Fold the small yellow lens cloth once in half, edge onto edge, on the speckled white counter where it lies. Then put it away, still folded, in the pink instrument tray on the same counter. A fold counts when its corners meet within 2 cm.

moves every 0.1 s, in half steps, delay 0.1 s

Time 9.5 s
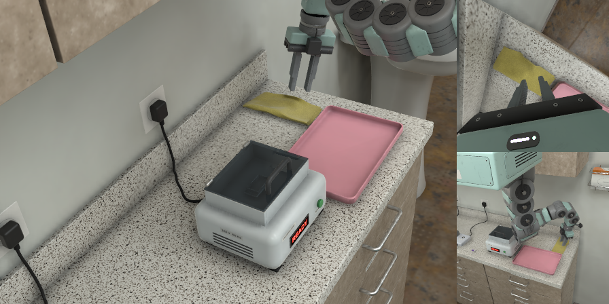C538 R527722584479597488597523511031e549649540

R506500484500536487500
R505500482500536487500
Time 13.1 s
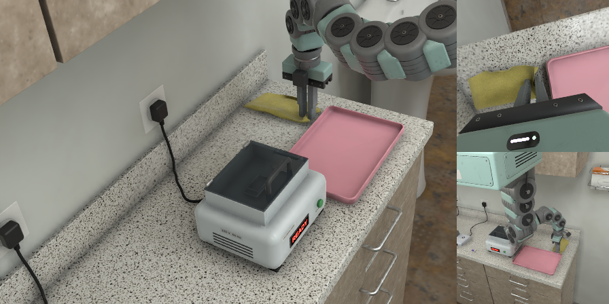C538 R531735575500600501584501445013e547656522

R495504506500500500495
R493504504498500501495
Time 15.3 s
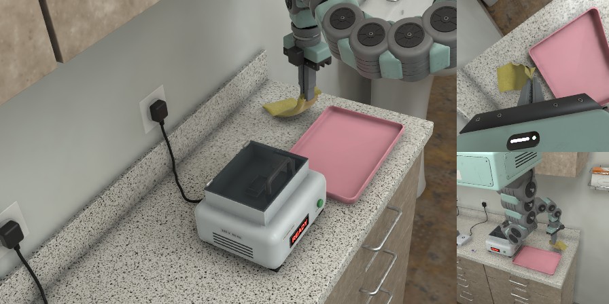C538 R530717568500600501562501421003e544647515

hold
hold
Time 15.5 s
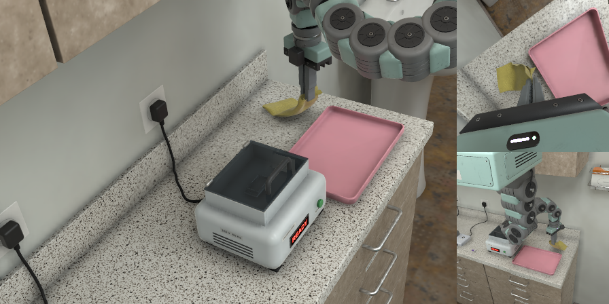C538 R530717568500600501562501422003e544647515

B496504500
B488513500
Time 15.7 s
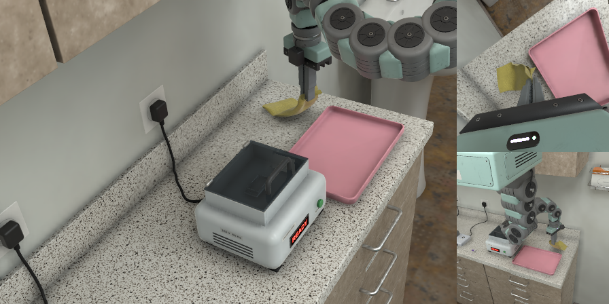C538 R530717568500600501562501421003e543647515

B479523500
B472531500
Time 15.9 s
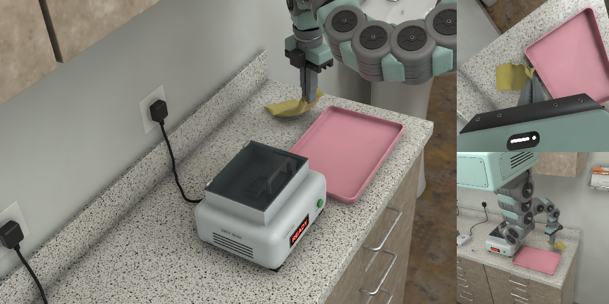C538 R531717563500600500562500421003e544647512

B466537500
B461542500
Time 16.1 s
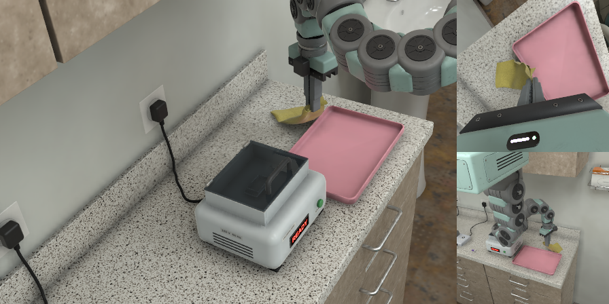C538 R533717553500600500562500421003e545647503

B458545500
B458545500
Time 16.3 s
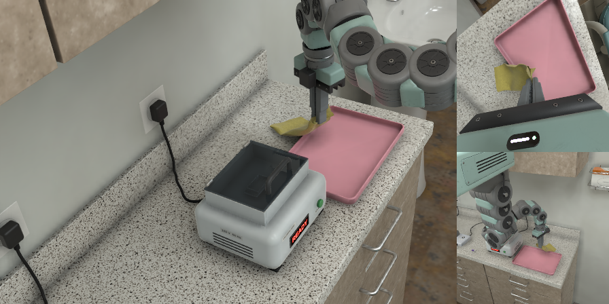C538 R535717540500600500562500421003e547647490

B460543500
B464539500
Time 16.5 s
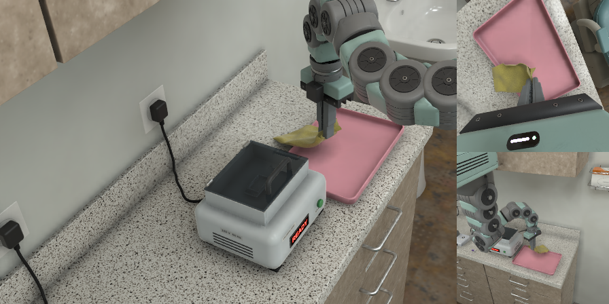C538 R537717526500600500562500422003e550647477

B469534500
B476526500
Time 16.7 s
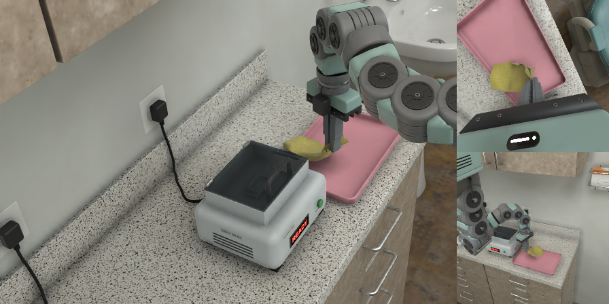C538 R539717515500600500562500422003e552647465

B484517500
B493507500
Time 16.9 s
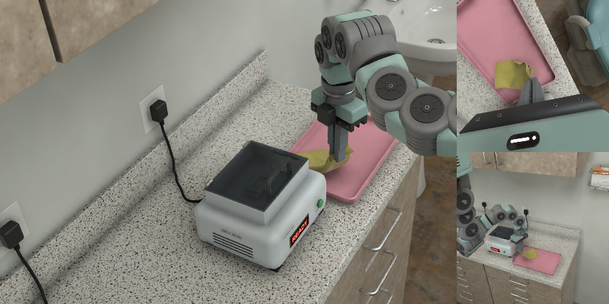C538 R540717509500600500562500422003e553647456

hold
hold
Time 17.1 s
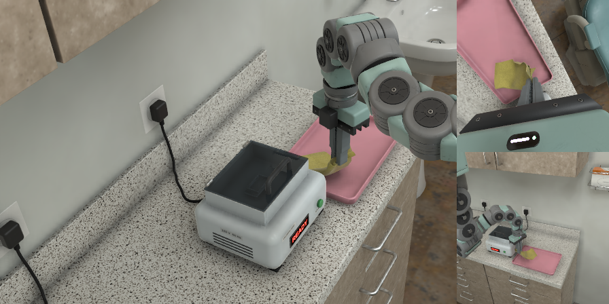C538 R540717506500600501562501422003e554647453

hold
hold
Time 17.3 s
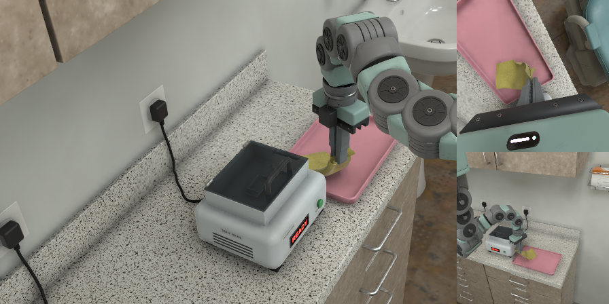C538 R540717507500600501562501422003e554647454

R504500507500494500500
R508500514500486500500
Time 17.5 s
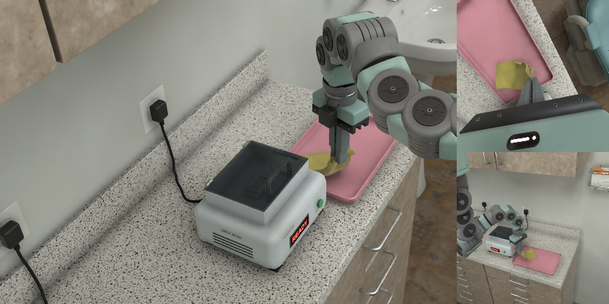C538 R540717507500600501562501422003e554647454

R513500523500476500500
R516500531500470500500e500500529
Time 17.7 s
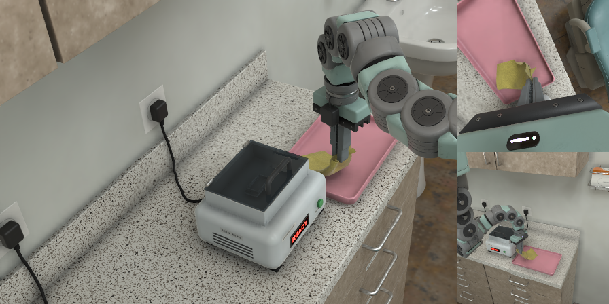C538 R542717509500600500567500426003e554648455

R520500538500466500500e498490534
R520500538500464500500
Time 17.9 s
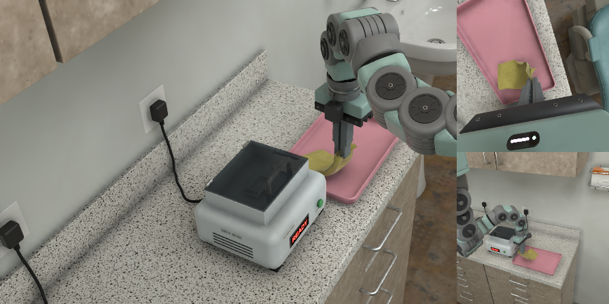C538 R543717512500600500576500435003e554648458

R520502538500462500500
R520504538500462500500e505502536
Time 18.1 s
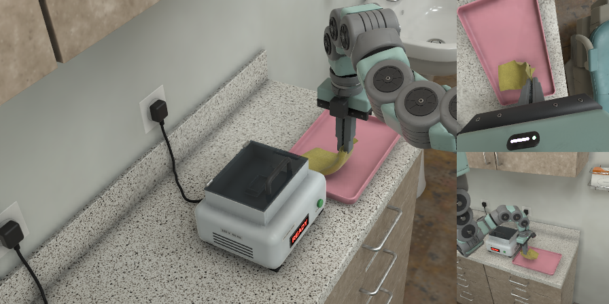C538 R545717516500600500582500443003e554647462

R520506538500464500500e503494537
R520506538500464500500e507500536
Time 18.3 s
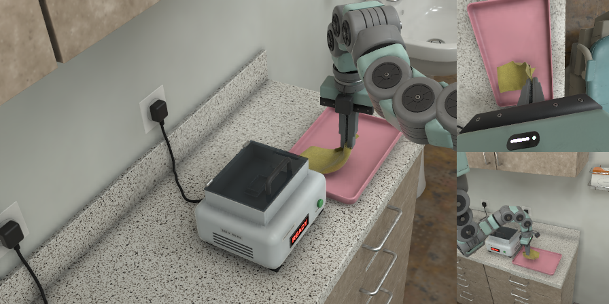C538 R547718521500600500591500458003e555648466

R522508537500464500500e513510536
R520510538500462500500e513512536
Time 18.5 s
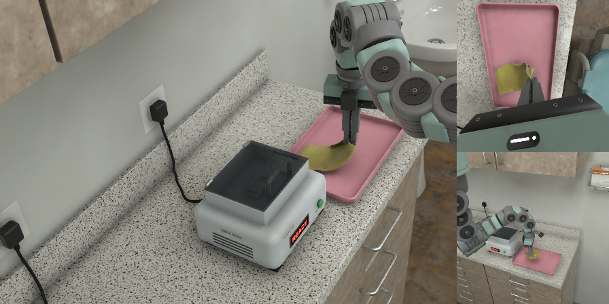C538 R550719525500600500596500471003e555648470

R520512538500462500500e512506534
R520512538501464502500e510498534
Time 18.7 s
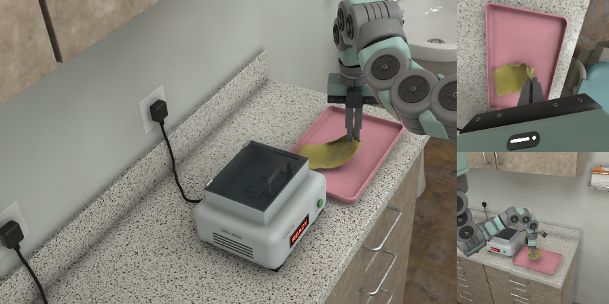C538 R552720529501600500599499484003e557649474

R520512538501464502500e512502534
R522512537500464500500e517512535
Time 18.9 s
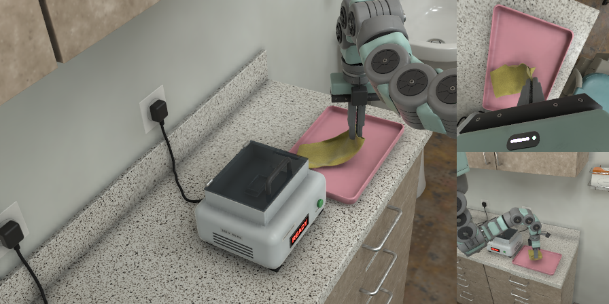C538 R553721532500600500600500495003e558649478

R522514537500464500500e519514536
R520518538501464502500e517504537
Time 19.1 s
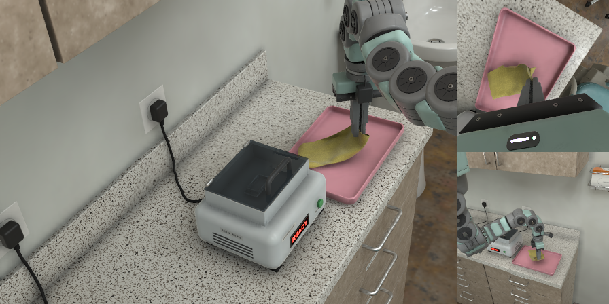C538 R556723537501600500599500511003e559650482

R519518534501464502500e515500529
R516516533502468501500e514504527
